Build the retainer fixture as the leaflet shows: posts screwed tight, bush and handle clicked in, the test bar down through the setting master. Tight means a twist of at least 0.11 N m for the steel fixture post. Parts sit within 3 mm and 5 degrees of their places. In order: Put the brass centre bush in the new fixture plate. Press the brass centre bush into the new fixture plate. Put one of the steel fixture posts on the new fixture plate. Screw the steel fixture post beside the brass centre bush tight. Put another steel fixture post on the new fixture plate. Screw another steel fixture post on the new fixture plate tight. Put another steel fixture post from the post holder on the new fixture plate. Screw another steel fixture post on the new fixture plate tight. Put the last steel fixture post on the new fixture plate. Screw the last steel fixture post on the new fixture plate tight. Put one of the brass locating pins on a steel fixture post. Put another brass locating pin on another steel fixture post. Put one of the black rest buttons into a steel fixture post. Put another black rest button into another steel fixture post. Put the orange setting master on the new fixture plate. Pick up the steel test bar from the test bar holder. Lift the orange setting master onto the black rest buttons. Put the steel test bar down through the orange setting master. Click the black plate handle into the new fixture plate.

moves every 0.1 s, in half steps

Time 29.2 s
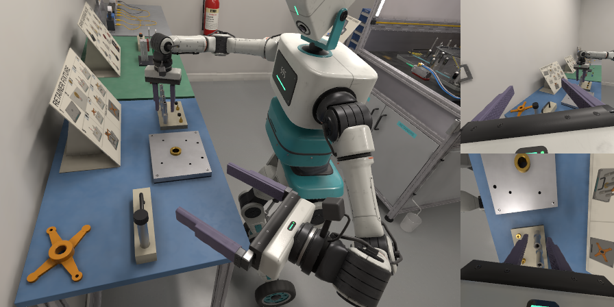C539 R448653498501600500400501498049e498598552 L499588336418507557557498582128e597631336

hold
R499500502501500503460
R499502502501498503460
R500502500500498500460
R500500500500500500500
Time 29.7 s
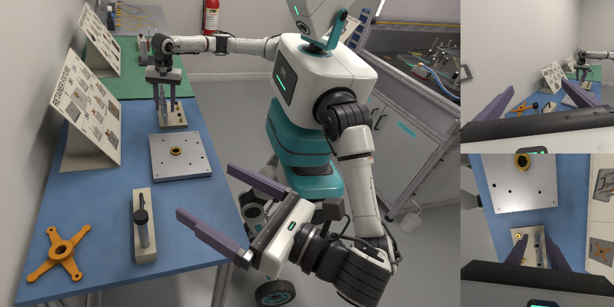C539 R448653498500600500400500497041e498598553 L499588336418507557557498582128e597631336

R500498500500500500460
hold
hold
hold
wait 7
